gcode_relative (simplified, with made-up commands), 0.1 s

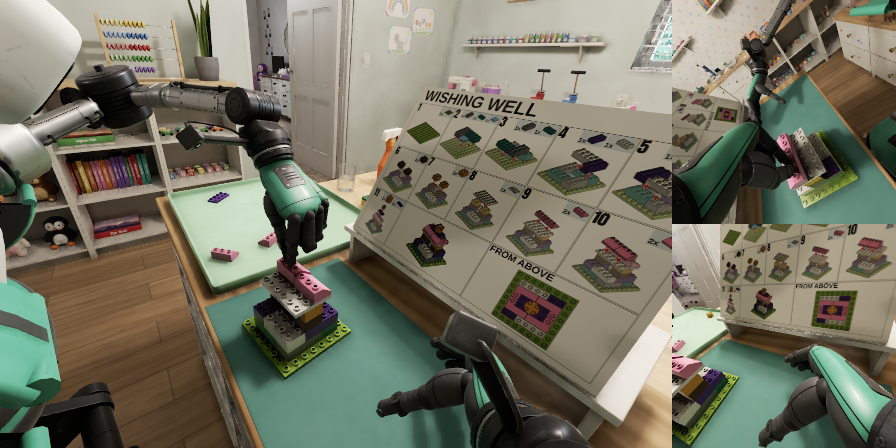R 463 -292 63, 0 70 -72, 100 0 0, 96, tips 15 -12 123, 21 106 124, 4 106 125, -13 107 122, -28 104 102. L 444 -70 130, 0 0 -100, 5 100 0, 0, tips 15 -40 125, 17 -52 126, 6 -43 74, -10 -41 66, -22 -39 60. Camera 222 -382 393, 63 62 -48, 72 -70 4

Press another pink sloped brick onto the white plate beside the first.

T2 G91 G1 X0.3 Y0.8 Z-2.6
T2 M100 (thumb) 0.9 -4.9 -2.7
T2 M100 (index) 2.0 4.8 -1.9
T2 M100 (middle) 0.0 0.0 -2.1
T2 M100 (ring) 0.0 -0.1 -2.3
T2 M100 (little) -0.1 0.2 -1.8
